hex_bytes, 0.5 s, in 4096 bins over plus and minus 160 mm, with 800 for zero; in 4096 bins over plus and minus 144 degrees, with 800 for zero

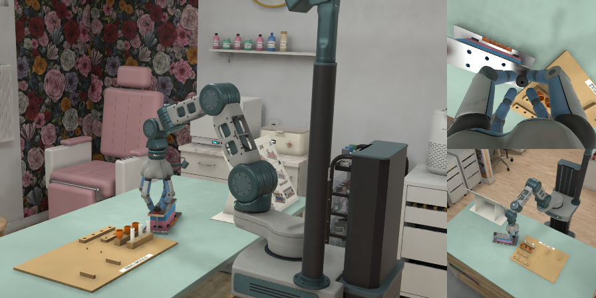R -213 570 1846, 0 100 0, -52 0 -85, 35, tips 0 -27 157, 27 0 158, 0 27 158, -27 0 158. Base. Camera 1522, 1 20 98, 100 -3 0

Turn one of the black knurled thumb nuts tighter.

80D7FF87B8008017FACCC8008208007E180080B8007DA80B8268007FD800800800
